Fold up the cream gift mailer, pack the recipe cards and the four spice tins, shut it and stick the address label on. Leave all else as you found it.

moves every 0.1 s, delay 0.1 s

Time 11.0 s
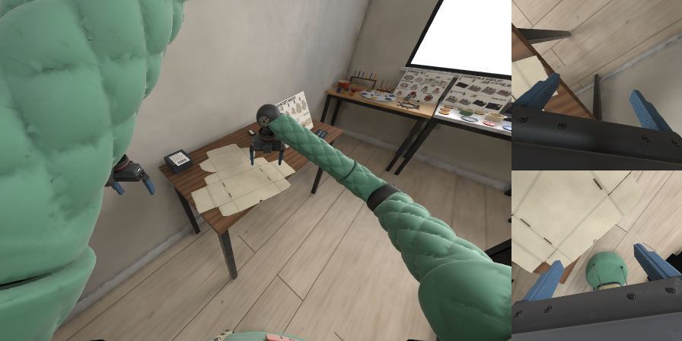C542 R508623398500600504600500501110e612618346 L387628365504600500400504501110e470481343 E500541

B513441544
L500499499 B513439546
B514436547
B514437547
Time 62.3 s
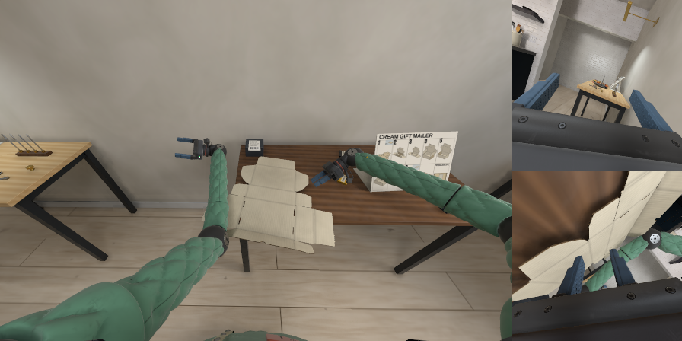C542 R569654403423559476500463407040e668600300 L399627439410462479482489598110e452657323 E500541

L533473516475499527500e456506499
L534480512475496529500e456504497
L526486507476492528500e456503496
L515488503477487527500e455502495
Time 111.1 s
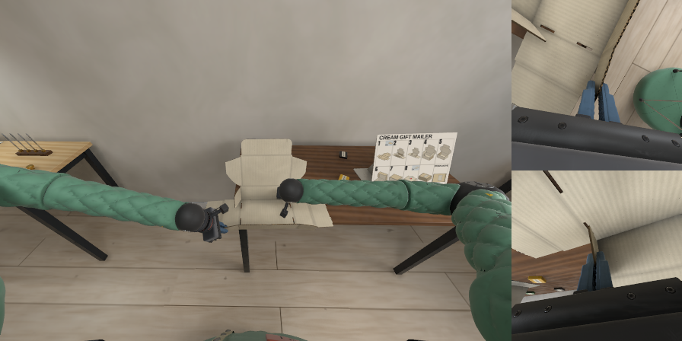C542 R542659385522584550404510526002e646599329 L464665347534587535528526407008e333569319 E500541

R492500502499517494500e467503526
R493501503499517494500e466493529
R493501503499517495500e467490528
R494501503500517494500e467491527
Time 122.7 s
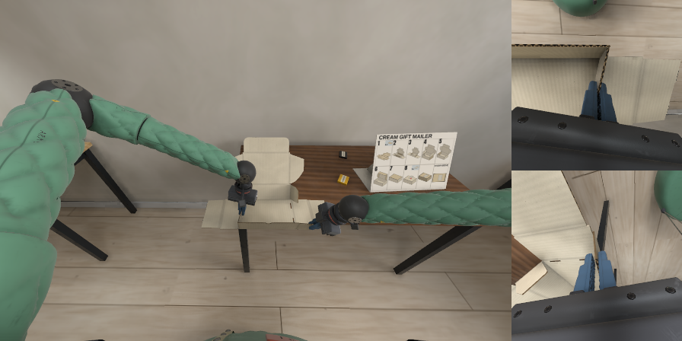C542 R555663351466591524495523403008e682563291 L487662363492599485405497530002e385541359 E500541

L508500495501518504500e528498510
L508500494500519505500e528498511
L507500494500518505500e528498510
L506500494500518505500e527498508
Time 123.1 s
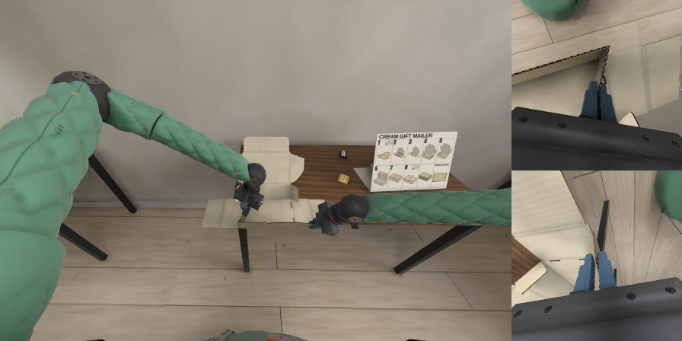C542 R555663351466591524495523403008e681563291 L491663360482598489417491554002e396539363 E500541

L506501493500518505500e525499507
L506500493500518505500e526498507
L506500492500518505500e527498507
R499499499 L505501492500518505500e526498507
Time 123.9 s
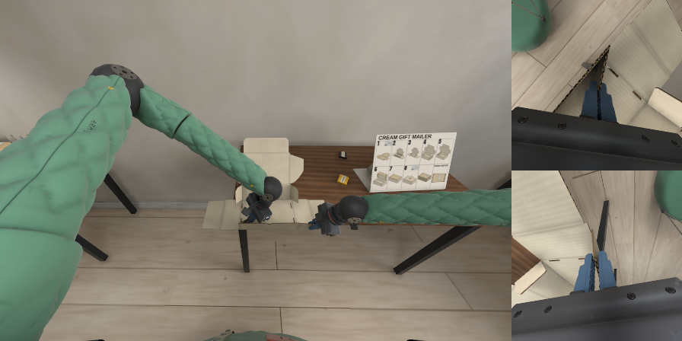C542 R554664351466591523495523403008e681563291 L496665354468595501455484588002e412536366 E500541

L499499498
hold
hold
hold
L498499501501496500500
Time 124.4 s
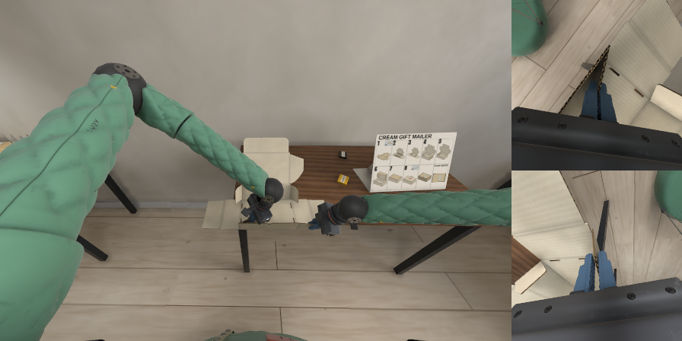C542 R554664351466591524495523403008e681563291 L496665353468595502457484589002e413535366 E500541

L497498504501491499500
L495498505500486498500
L494497506500484497500
L493497506500483497500
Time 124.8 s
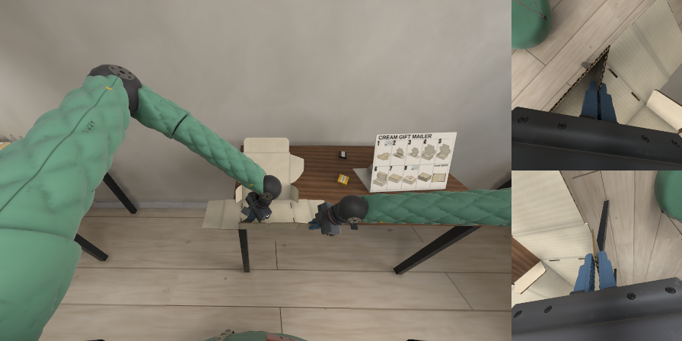C542 R554664351466591524495523403008e681563291 L495664355471596498444485581002e407537365 E500541

L493497506500483497500
L493498505500483497500
L493498504501483497500e483506496
L492498504501483497500e482505495
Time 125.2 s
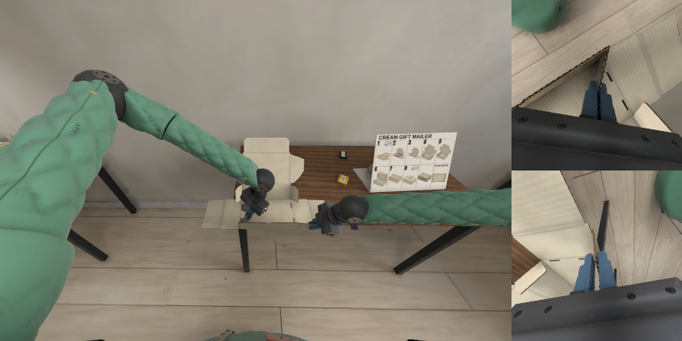C542 R555663351466591524495523403008e681563291 L493663359478597491424489564002e397539363 E500541

L491498504500483497500e482506495
L490498504500482497500e479506494
L490499503500482497500e480507494
L491500502500483497500e480508494
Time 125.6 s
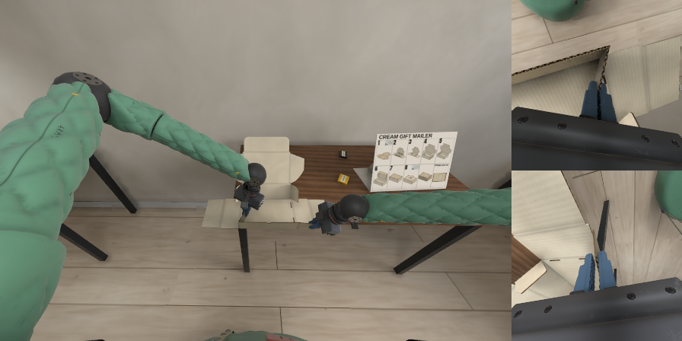C542 R555662351466591524495523403008e681562290 L489661362487598487409494542002e388540360 E500541

L491498502501483497500e482506494
L491499501501483497500e481506493
L491499500500483497500e482507493
L491499500500483497500e481507492
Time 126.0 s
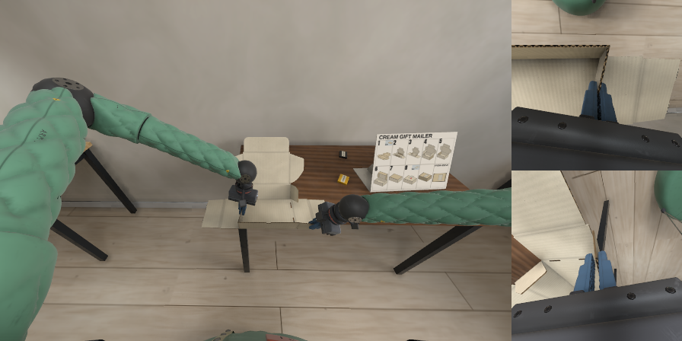C542 R555663351466591524495523403008e682562291 L486661364497599485401500517002e378542356 E500541

L490499500500484497500e482506492
L490499499500484497500e481507491
L490498498500484497500e482505491
L492499497500487498500e486506493
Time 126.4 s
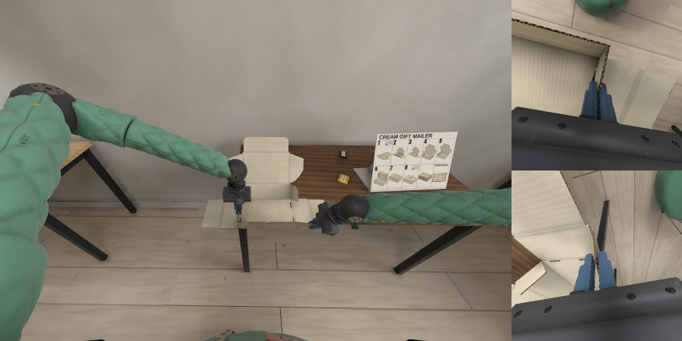C542 R555663351466591524495523403008e682562290 L481661365506599485400505492002e369544351 E500541

L495498498500492499500e493503497
L498499499500496500500e498503500
Le500502501
L499500499500500500500
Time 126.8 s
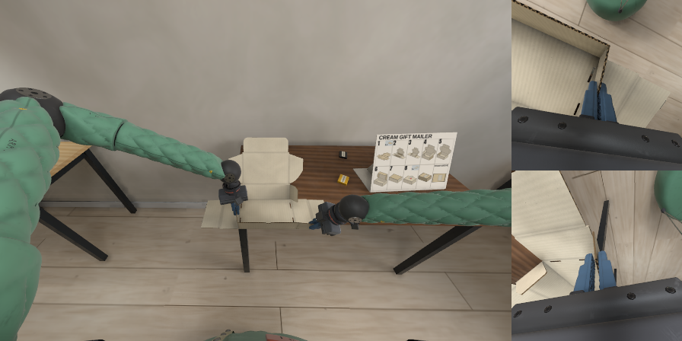C542 R555663351466591524495523403008e682562291 L480661365510599486402507481002e367545350 E500541

L499499499
R499498499500500500492
hold
R499499499
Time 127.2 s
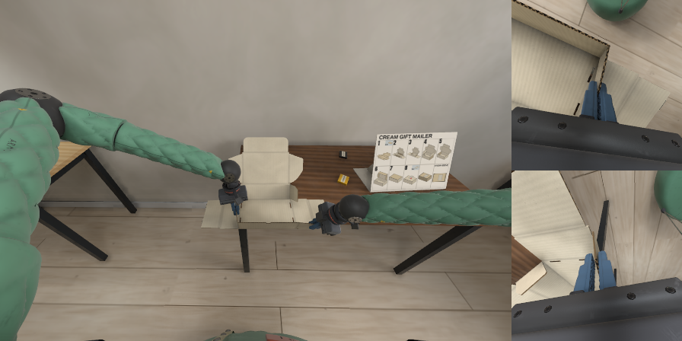C542 R555663351465591523494523403003e682562290 L480661365510598486402508481002e366545350 E500541

hold
hold
hold
R499498501501495498500
R499497504501490497500e496499509
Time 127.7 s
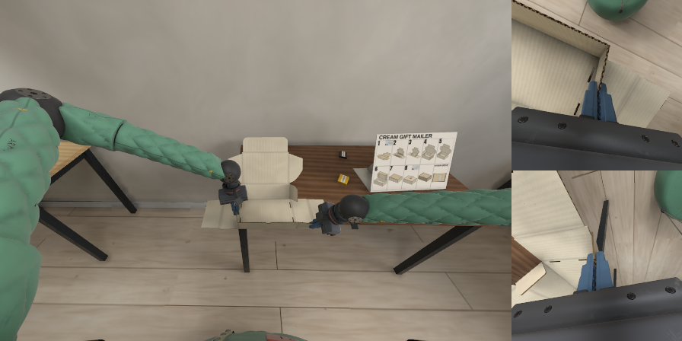C542 R555663351465591523497523403002e681562291 L479661365510599486402508482002e366545350 E500541

R499497506500486496500e495503510
R499497508500484496500e493498515
R498497509501482495500
R497496509501482495500
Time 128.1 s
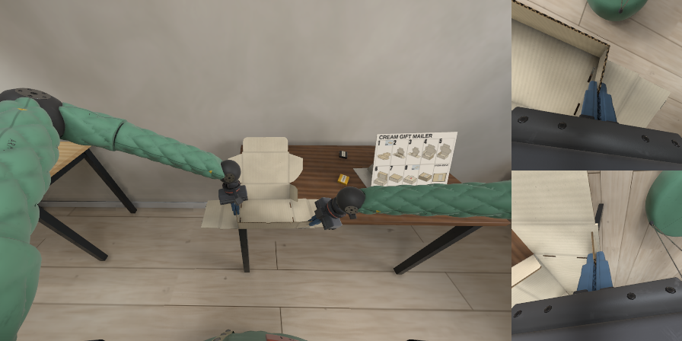C542 R554662354466593514522523405002e679560295 L479661365510599486402508482002e366545349 E500541

R497496508501483495500
R496497507501483495500
R496497507501482495500
R495497507501482495500e484490526
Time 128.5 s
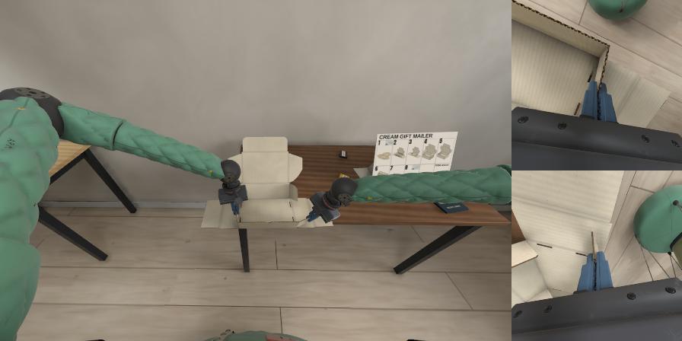C542 R552661357469595506547521414002e675557303 L480661365510599487402508482002e366545349 E500541

R495496507501482495500
R494496506501482495500
R493497506501482495500
R493497506501482495500
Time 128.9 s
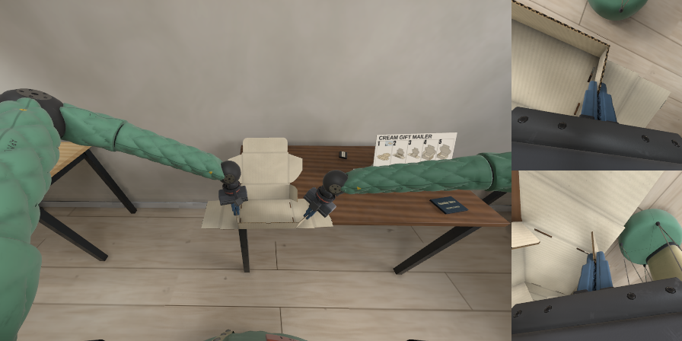C542 R550661359475597498570517431002e670554312 L480662365510599487402508482002e366545349 E500541

R493497505501482495500
R493497504501482495500e480493525
R492497503501482495500e479493525
R492497504501482495500e479495524
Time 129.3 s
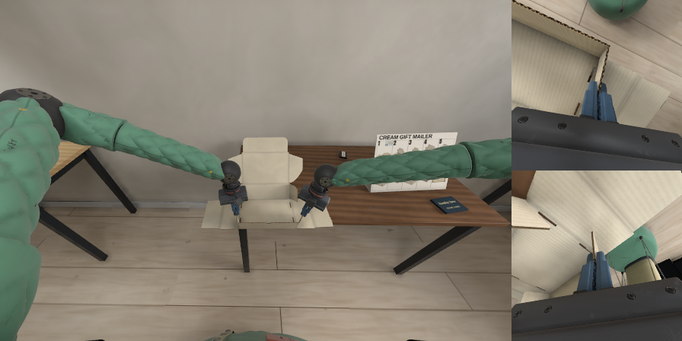C542 R547660361483598492587512452002e663550321 L480661364510599487402508482002e366545349 E500541

R491497503501482495500e479496523 Le503501503
R491497503501482496500e478495523
R490498502501482496500
R490498502501482495500
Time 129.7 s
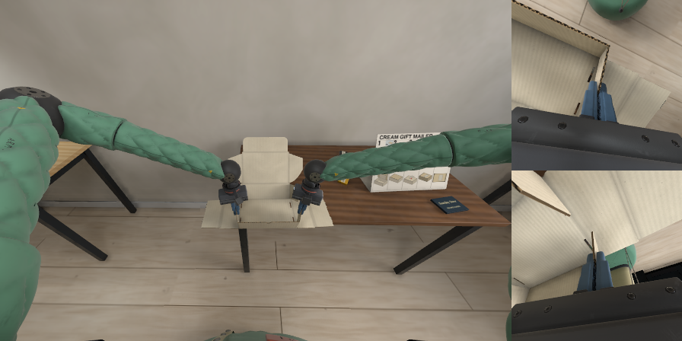C542 R543660361491599489597506477002e655547329 L480661364510599487402508482002e367544349 E500541

R490497501502481495500
R490498500502482496500
R490499499502482496500
R490498498501482496500e475496520
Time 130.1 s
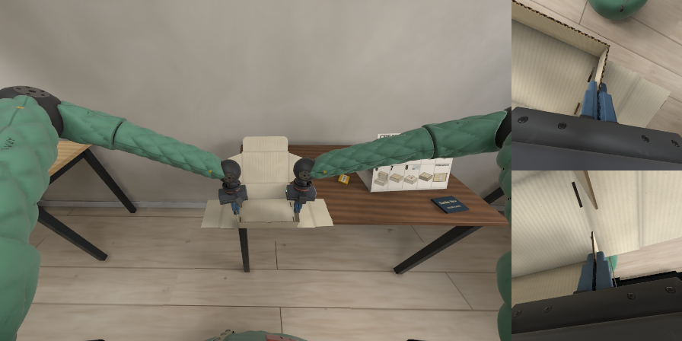C542 R540660361501599489600500505002e647545337 L480660364510599487402508482002e367544349 E500541

R490499498501482496500e476495519
R490499498502482496500
R491499497502482496500
R492498496501482496500
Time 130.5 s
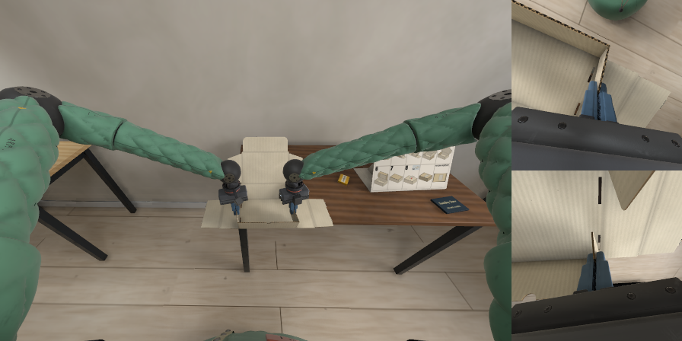C542 R536660359510599491595493532002e638543343 L480661364510599487402508482002e367544349 E500541

R492498496501482496500
R492499495501481496500
R492500494501481496500
R493500494501482496500e482507511 L499499499499500500500
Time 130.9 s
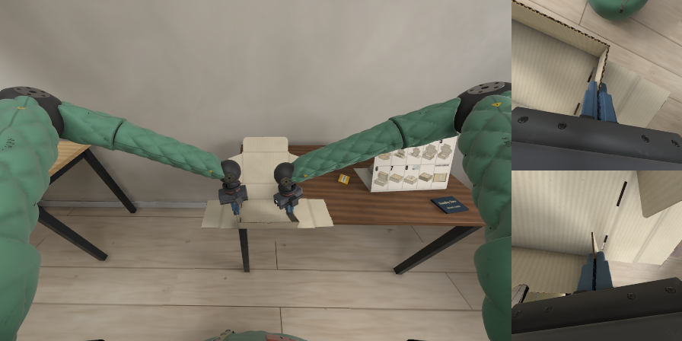C542 R534661357519598495582487556002e630541349 L480661364511599487402508481002e367544349 E500541

R493500494501482496500e487515509
R493500494501482496500e486512509
R494501493501481496500
R494501492501481496500
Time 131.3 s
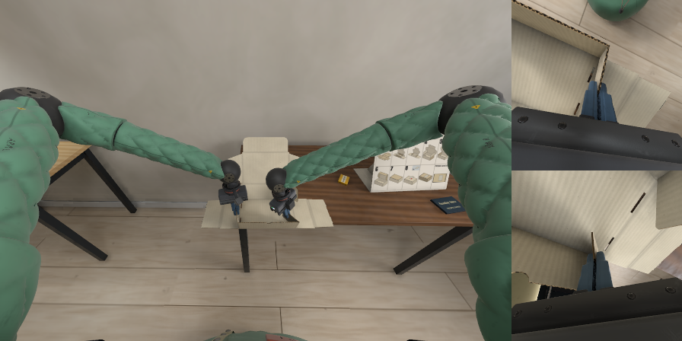C542 R532662354525597501563483576002e624544352 L480661364511598486402508481002e367544349 E500541

R495500491501482496500
R495500491501482496500
R497500493500487497500
R498500496500491498500
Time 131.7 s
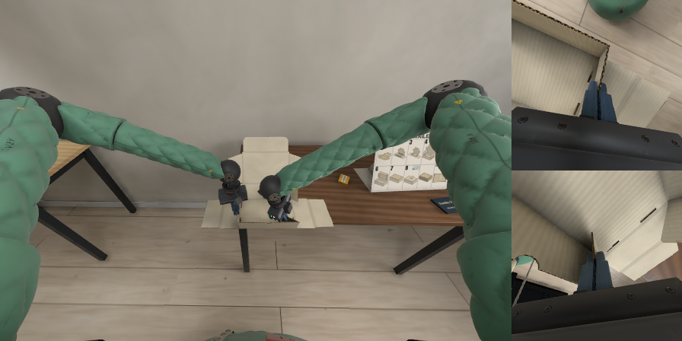C542 R531662351530595508541479589002e617542356 L480661364511598486402508481002e367544349 E500541

R500499498
hold
hold
hold
hold
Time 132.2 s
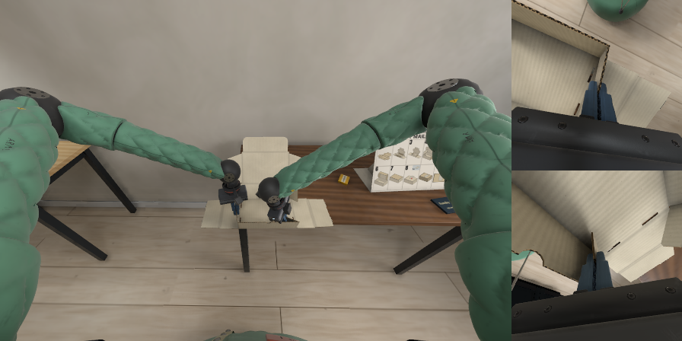C542 R531662351530595509538479590002e616542356 L480661364511598486402508481002e367544349 E500541

R501499501501504501500
R502498503501509502500
R504498505501513503500
R505498505500515504500
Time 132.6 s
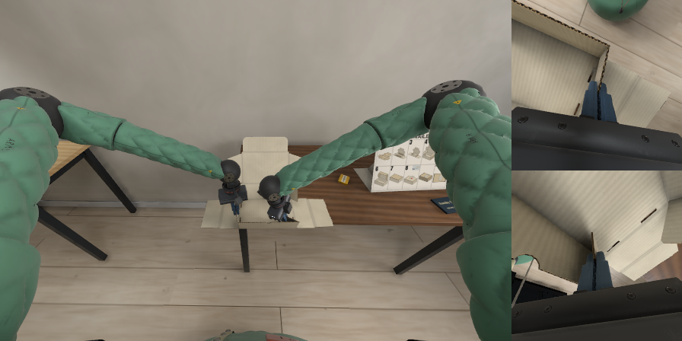C542 R531662352528596506549480585002e619543355 L480661364511598486402508481002e367544349 E500541

R505497505500516504500
R505497505500517504500
R506497505501517504500e513505493
R507497506501517504500
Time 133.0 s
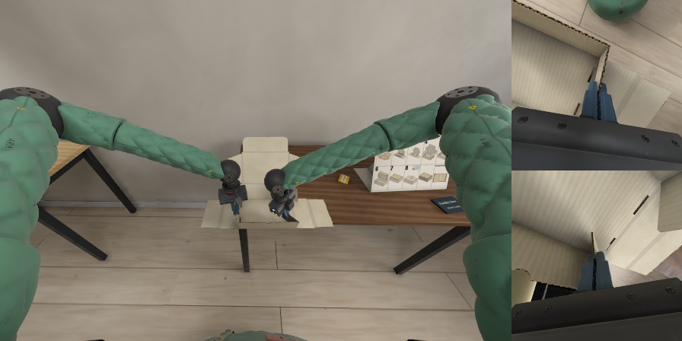C542 R532662355523597499570484570002e627545351 L480661364511598486402508481002e367544349 E500541

R507497505501516504500
R507498504500517504500
R508498504500517504500
R508498504500517504500
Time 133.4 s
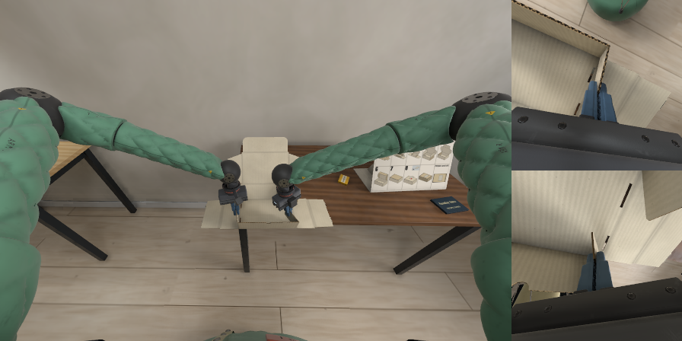C542 R534661358516598493586489549002e635547346 L480661364511598486402508481002e367545349 E500541

R508498503501517504500
R508498501501516504500e514505490
R508498500500516504500
R508498500500516504500
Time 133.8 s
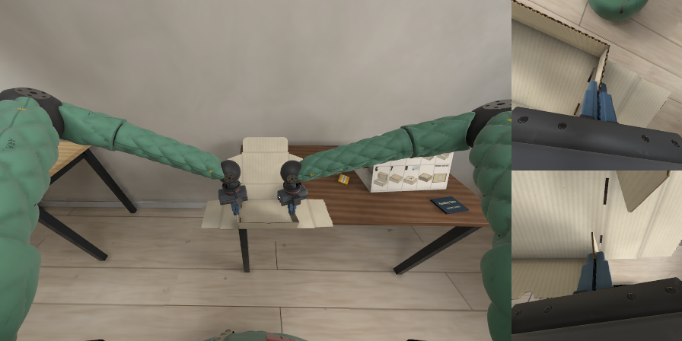C542 R537661360508599490597495526002e642549340 L480662364511598486402508481002e367545349 E500541

R508498500500517504500
R508498500500517504500
R508498500501516504500
R508498500501516504500
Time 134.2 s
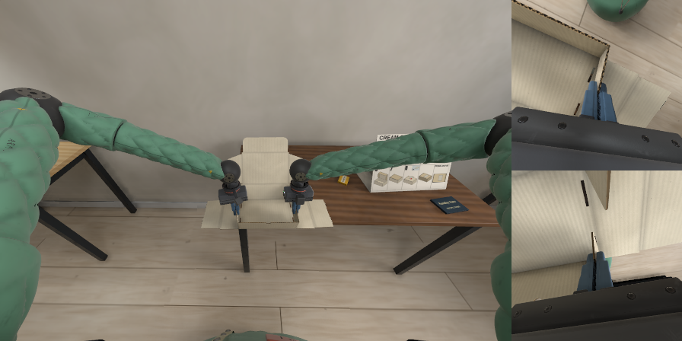C542 R540661361499599489600501500002e651552334 L480662364511598486402508481002e367545349 E500541

R506498499500512503500e508504492
R504499499500508502500
R501499499500504501500
R500498499 L499499499
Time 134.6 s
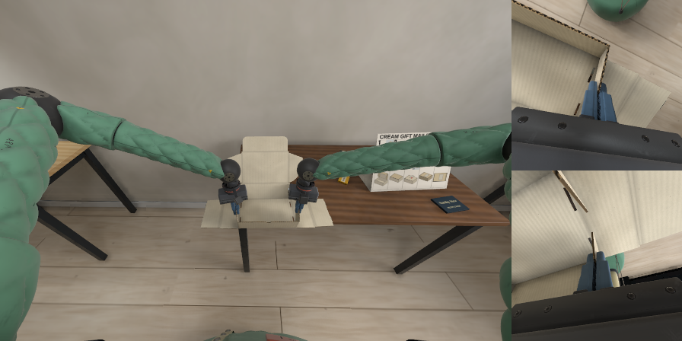C542 R542659361495599489599504486002e654552330 L480660364511598486402508481002e366544349 E500541

hold
hold
R500499499500500500538 L499499499501500500538
hold
hold
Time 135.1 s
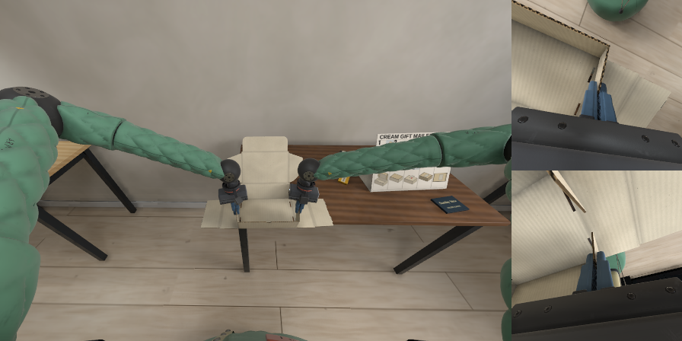C542 R542660361495599490599504486026e655552330 L480661364511598486402508481006e366544349 E500541

R499498499
hold
hold
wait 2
R499497499e496500504 L500497499e504500503
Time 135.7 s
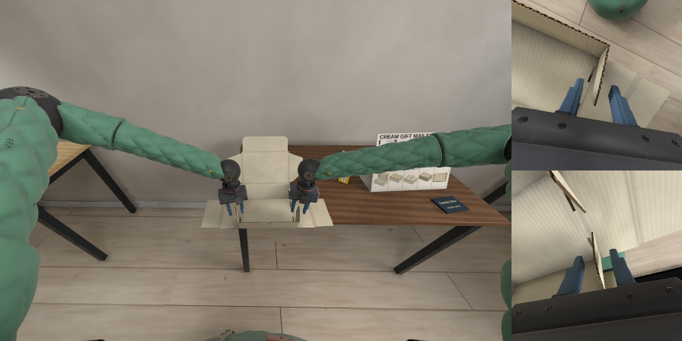C542 R542659361495599489599504486040e655552330 L480661364511599486402508481040e366544349 E500541

R499491499e496494504 L500491499e504494503
R499482499e496486504 L499483499e503487502
R499475498e497482503 L499476498e501482501
R499471498e498479502 L499471498e501479501
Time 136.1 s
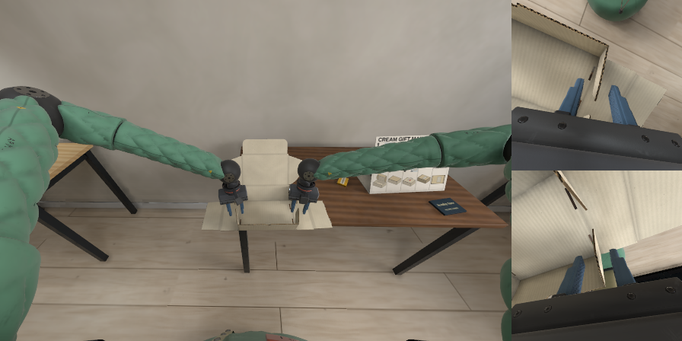C542 R542659361495599489599504486040e655552329 L480661364511599487402508481040e367544349 E500541

R500472499e497478503 L499472499e501479501
R500476499e496479504 L499476499e502481502
R499478499e496481504 L499478499e503483502
R499481500e496484505 L499481499e503485502
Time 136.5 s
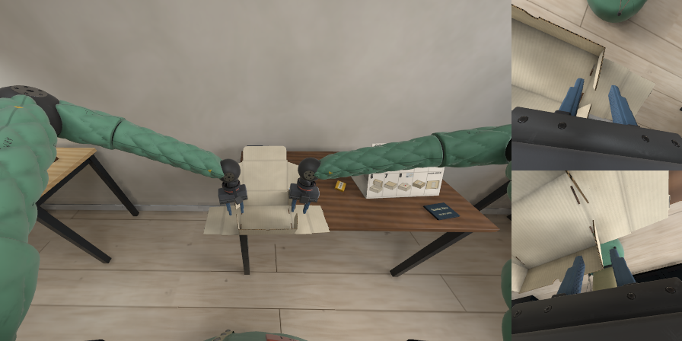C542 R542659361495599489599504486040e655552329 L480660364511599487402508481040e366543349 E500541

R499487500e495488505 L499488499e504490503
hold
hold
L500498499
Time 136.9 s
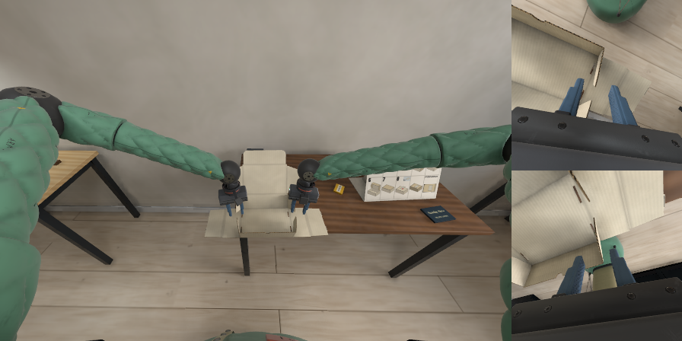C542 R542660361495599489599504486040e654552330 L480661364511599486402508481040e367544349 E500541

hold
hold
R501498497498504502500 L497498499498496498500
R502499497497508503500 L494498500496491497500
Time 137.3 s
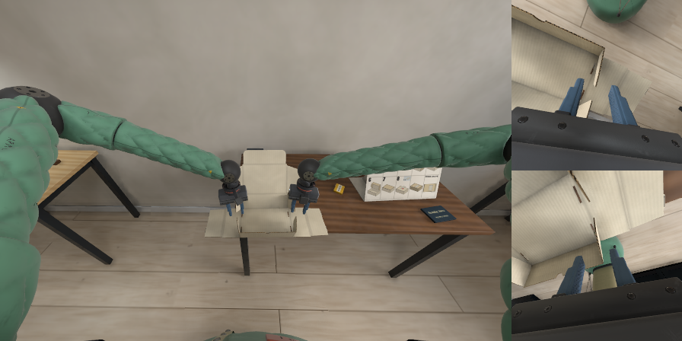C542 R542660361493599488599505484040e655552329 L479661364512598486403509479040e366544348 E500541

R504499496496512504500 L492498501494487495500
R504498496495515505500 L492497501493485494500
R505497496494516506500 L491497501493483493500
R504496495494516507500e512507487 L491498501493483493500
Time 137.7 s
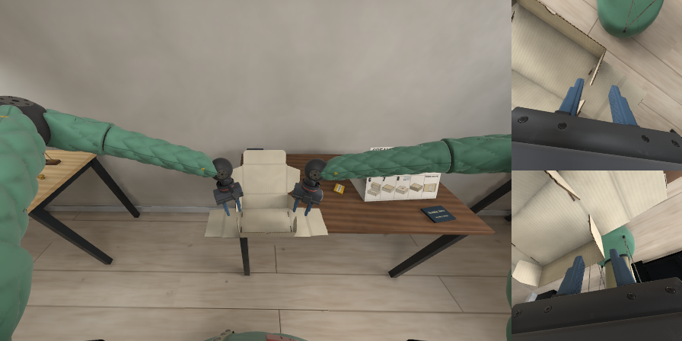C542 R544659361483597484593510463040e661556322 L475660366524595480411513457040e356549342 E500541

R505497495494516506500 L491498501492484493500
R505498496494516506500 L491497502492484493500
R505498497494516506500 L491498503492483493500e482513485
R505497497495516506500 L491498503493483493500
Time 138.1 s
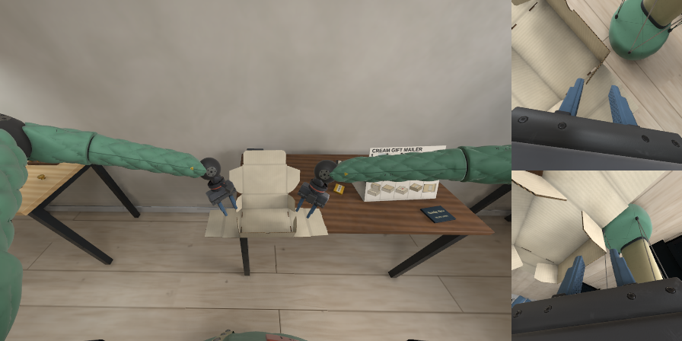C542 R547659361470593481580514441040e668558315 L471661367539589477426515435040e347555335 E500541

R505498497495516506500 L492498503493483493500
R505498496494516506500 L492498503493484493500
R506497497494516506500 L491496504493484493500
R506497498495515506500 L491497503492483494500
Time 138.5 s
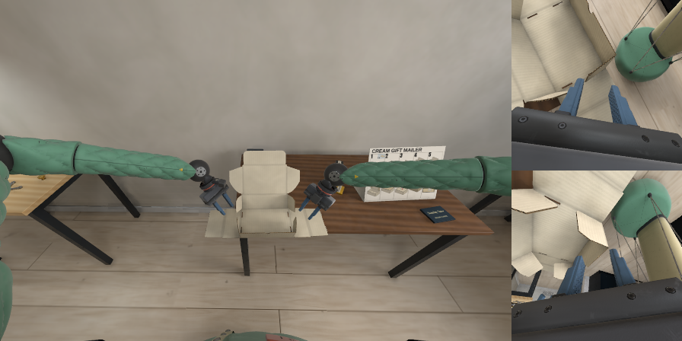C542 R550659361457588482562514423040e674562306 L466661369553582479446514417040e338560326 E500541

R506497498495516506500 L491497504492483494500
R506498497494516506500 L491498504493484493500e487511485
R506499497494516506500e507505487 L491497504493484493500
R506498498495516506500 L490497504492484493500
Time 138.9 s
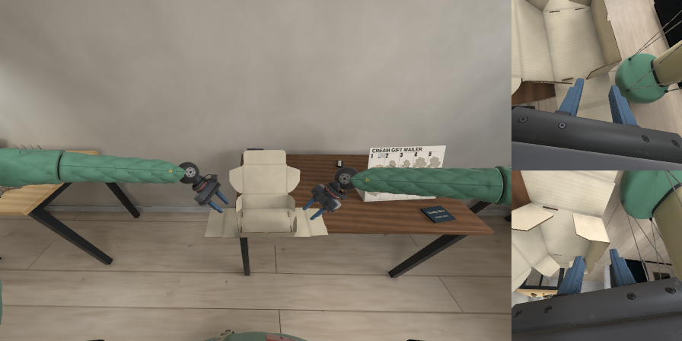C542 R553657361445583486540511409040e679563297 L462660371565574484469507405040e332562319 E500541

R505496498495516506500 L489497504491484493500
R505498497494516506500 L488503502490484493500
R506496498494516506500 L487503503489485494500
R507497498494516507500 L486505502487487494500
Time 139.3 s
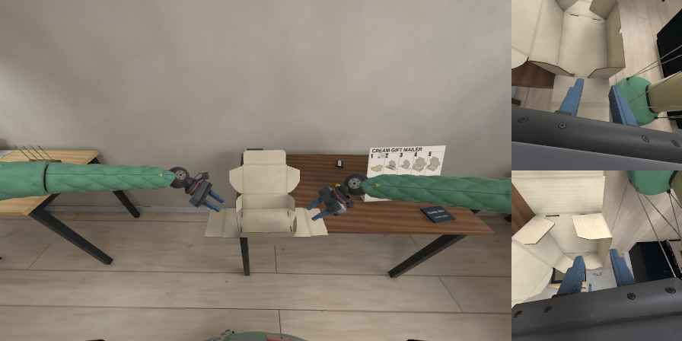C542 R557657361436577494516506402040e683565289 L456662373575566490492494400040e326568311 E500541

R508498498494515507500 L485508500486489494500
R508499497494515506500 L484510499485491494500
R508501496493515506500 L483512499484492494500
R508502494491514507500 L482514498483492494500
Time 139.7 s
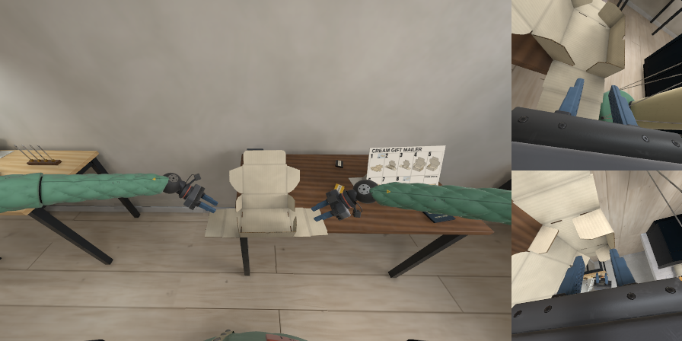C542 R561657361428570502493496400040e686566280 L449667372582557488505471404040e323574305 E500541

R509504492490513508500 L483513498483492494500
R511507491490512509500 L482512498483493494500
R512510489489510509500 L482513498483493494500e502514499
R512511488488509510500e501507493 L482513499483492494500e502513499
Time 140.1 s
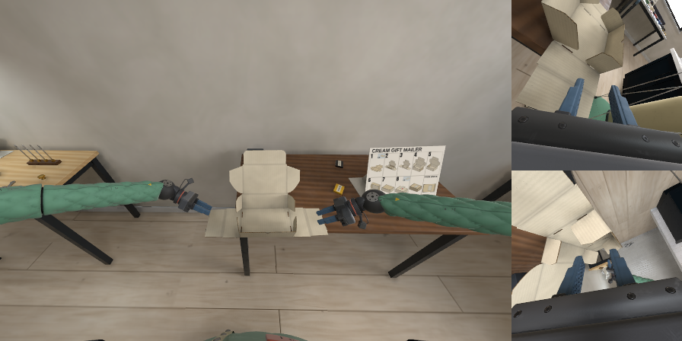C541 R567661358421561505477479405040e689569272 L442674371588545484512447416040e322580302 E500541

R512511488487508510500 L483512500484492494500e503514499
R513511488487508510500 L482513499484493494500e503515499
R512511488487508510500 L482514499483493494500e504515500
R511511489488508510500 L483514499483493494500e504515501
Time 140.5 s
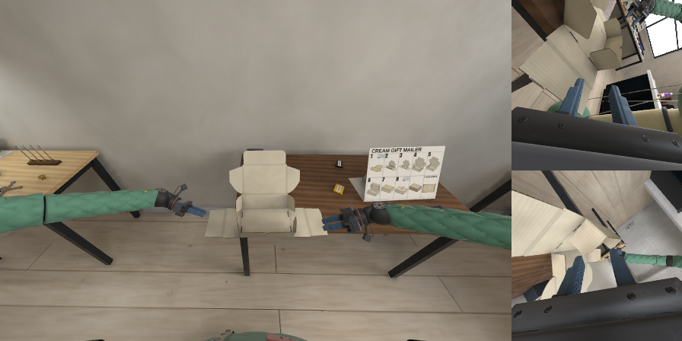C541 R573668353413549505471457415040e690572267 L434680370593533484515427434040e322586300 E500541

R511511489488508510500 L483514499483492494500e504515501
R512512488487507509500 L484514499483492494500
R513510489487508510500 L486514499483493494500
R512510489488508510500 L490514499484493494500
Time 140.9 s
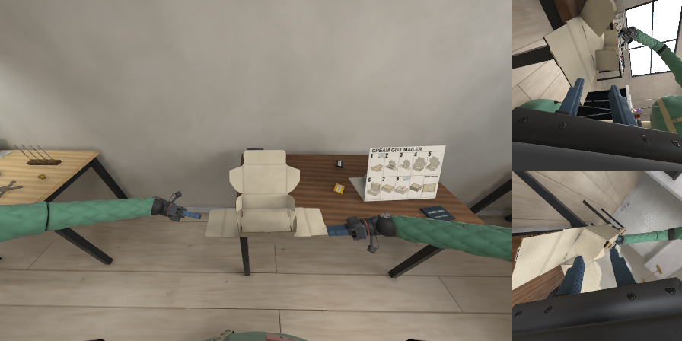C541 R579673349407537507469437428040e690575264 L428687370597521488514411456040e323591299 E500541

R512512489487508510500 L495516500484492494500
R512513489487508510500 L499517500483492494500
R512512489487508509500 L504517500483493494500
R512512489487508509500 L509516501484493494497e513518510
